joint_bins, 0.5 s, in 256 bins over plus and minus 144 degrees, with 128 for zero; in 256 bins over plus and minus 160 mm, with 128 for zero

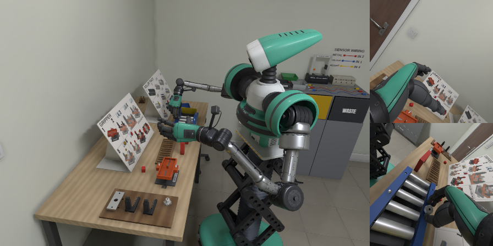R joints -27 53 43 87 95 -92 -84, 283 -543 923, 0 0 -100, 51 86 0, 26, tips 16 26 124, 23 67 125, 6 67 125, -10 40 66, -21 39 59. L joints 16 31 -3 129 69 -50 68, 460 78 1226, 9 -99 -10, -100 -9 -2, 96, tips 15 12 123, 21 -106 124, 4 -106 125, -13 -107 122, -28 -104 102. Torso joints 333. Base. Camera 683 946 1686, -26 -85 -47, -96 28 3

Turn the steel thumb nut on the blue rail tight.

128 128 128 128 128 127 127 6 129 143 123 127 120 126 128 121 126 128 128 123 129 128 126 128 128 128 128 128 128 128 255 128 128 128 128 128 128 128 128 128 128 128 128 128 128 128 128 128 128 128
